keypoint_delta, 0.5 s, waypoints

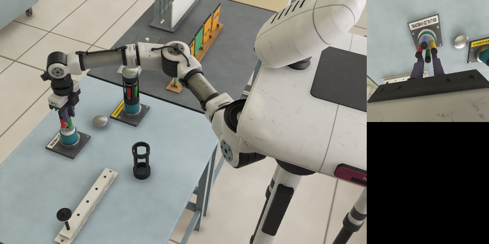R -344 1048 1019, 0 100 0, 40 0 92, 22. Base. Camera 1205, 3 72 69, 100 -5 0

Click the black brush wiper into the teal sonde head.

R503456478500500495500500505
